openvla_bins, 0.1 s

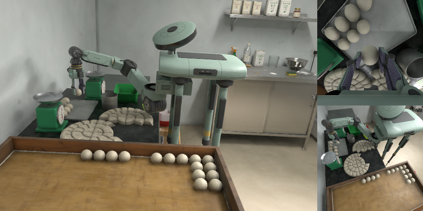R -512 -91 1728, -4 93 35, 61 -25 75, 44. Base. Camera 717, 6 -93 -36

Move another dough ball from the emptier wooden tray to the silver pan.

117 127 142 128 134 131 91 128 128 128
